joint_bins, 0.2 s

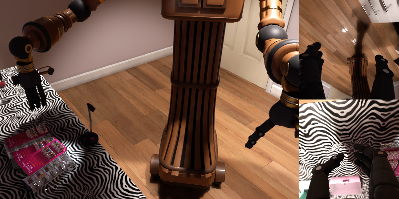R joints 8 52 73 52 -87 -58, 462 -613 81, 2 2 -100, 71 70 3, 23, tips 0 -21 145, 23 20 146, 0 19 147, -23 19 146. L joints 49 0 57 0 -106 90, 699 236 188, 0 0 -100, 0 -100 0, 126, tips 0 76 145, 23 -74 147, 0 -74 147, -23 -74 147. Torso joints 804. Camera 1347 -6 744, -82 -14 -56, -16 99 -1

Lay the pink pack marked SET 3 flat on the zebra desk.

154 112 111 107 118 119 67 128 125 128 128 132 128 128 132 128 128 131 128 128 128 129 128 128 128 255 128 128 128 128 128 128 128 128 128 128 128 128 128
